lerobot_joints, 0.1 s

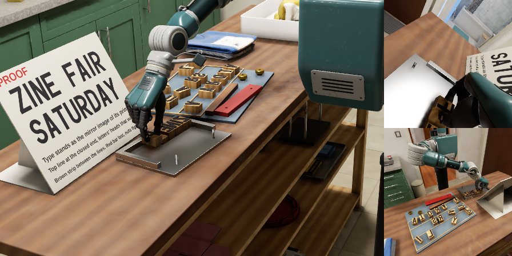R joints 98 23 -114 102 101 -32 -12, 467 109 38, 0 0 -100, 11 99 0, 11, tips 15 29 124, 16 65 125, 7 45 63, -10 42 56, -22 42 51. Torso joints 676. Base. Camera -291 1236 664, 45 -79 -41, -88 -48 -5
{"j1.pos": 98.1, "j2.pos": 22.6, "j3.pos": -114.2, "j4.pos": 101.5, "j5.pos": 101.0, "j6.pos": -31.5, "j7.pos": -12.5, "grip.pos": 12, "thumb_x.pos": 15.1, "thumb_y.pos": 29.1, "thumb_z.pos": 124.3, "index_x.pos": 15.8, "index_y.pos": 65.3, "index_z.pos": 125.0, "middle_x.pos": 6.6, "middle_y.pos": 45.2, "middle_z.pos": 62.6, "ring_x.pos": -10.5, "ring_y.pos": 42.2, "ring_z.pos": 56.0, "little_x.pos": -21.9, "little_y.pos": 41.7, "little_z.pos": 51.3, "t1.pos": 675.6, "forward.pos": 0.0, "left.pos": 0.0, "turn_left.pos": 0.0}

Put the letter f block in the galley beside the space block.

{"j1.pos": 98.0, "j2.pos": 23.1, "j3.pos": -114.2, "j4.pos": 101.7, "j5.pos": 101.1, "j6.pos": -31.7, "j7.pos": -12.9, "grip.pos": 0, "thumb_x.pos": 16.1, "thumb_y.pos": 38.4, "thumb_z.pos": 121.5, "index_x.pos": 17.0, "index_y.pos": 55.7, "index_z.pos": 122.2, "middle_x.pos": 6.6, "middle_y.pos": 45.2, "middle_z.pos": 62.6, "ring_x.pos": -10.7, "ring_y.pos": 42.5, "ring_z.pos": 55.6, "little_x.pos": -21.3, "little_y.pos": 40.9, "little_z.pos": 51.6, "t1.pos": 675.6, "forward.pos": 0.0, "left.pos": 0.0, "turn_left.pos": 0.0}
